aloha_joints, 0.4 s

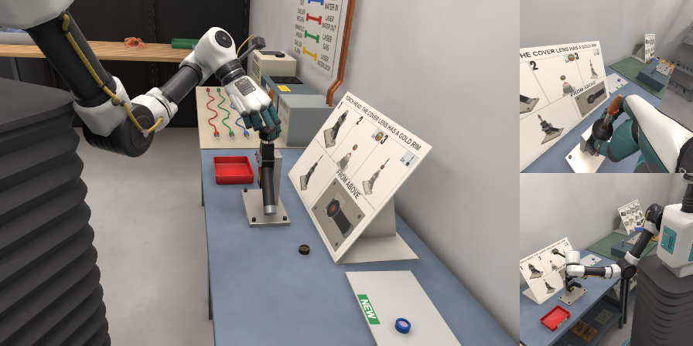R joints 26 -2 84 -46 -111 118, 474 -352 208, 30 -22 -93, -59 -81 -1, 35, tips 16 21 124, 24 72 126, 6 70 125, -10 43 56, -22 41 51. Torso joints 424. Base. Camera -329 -638 507, 84 31 -43, 37 -93 6
[0.456, -0.027, 1.458, -0.807, -1.935, 2.056, 0.37, 0.016, 0.021, 0.124, 0.024, 0.072, 0.126, 0.006, 0.070, 0.125, -0.010, 0.043, 0.056, -0.022, 0.041, 0.051, 0.424, 0.000, 0.000, 0.000]

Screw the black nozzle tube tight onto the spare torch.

[0.234, 0.069, 1.807, -0.564, -1.632, 1.520, 0.46, 0.016, 0.016, 0.124, 0.024, 0.076, 0.126, 0.006, 0.074, 0.125, -0.010, 0.044, 0.056, -0.021, 0.041, 0.052, 0.424, 0.000, 0.000, 0.001]
